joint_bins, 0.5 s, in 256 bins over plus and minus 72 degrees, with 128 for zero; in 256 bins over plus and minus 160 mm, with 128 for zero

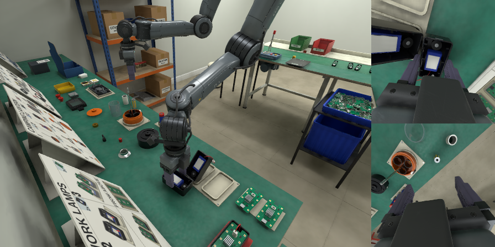R joints 18 -2 -9 78 8 -96 1, 531 -181 210, 0 0 -100, 0 -100 0, 94. L joints 12 -12 35 67 40 -65 62, 390 369 37, 0 -1 -100, 75 66 0, 56. Torso joints 682. Base. Camera 440 815 575, -15 -81 -57, -98 18 0

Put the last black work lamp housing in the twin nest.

128 128 128 128 128 128 128 255 121 131 112 146 148 111 120 140 129 128 128 128
